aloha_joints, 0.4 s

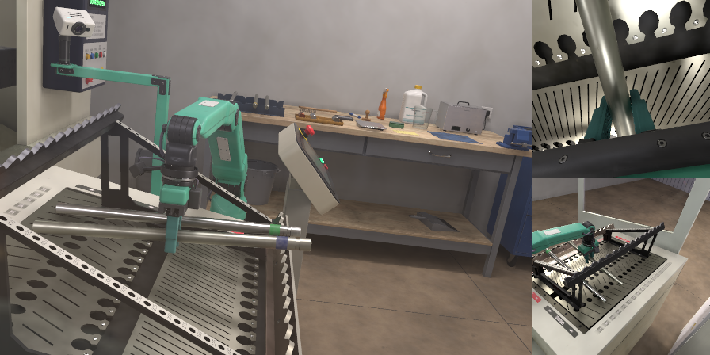R joints 8 40 51 84 83, 592 -78 998, 6 -1 -100, -100 0 -6, 25. Camera 1530 56 1415, -96 3 -27, 0 99 13
[0.131, 0.706, 0.898, 1.474, 1.441, 0.22]

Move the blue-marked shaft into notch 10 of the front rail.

[0.144, 0.698, 0.959, 1.436, 1.428, 0.00]
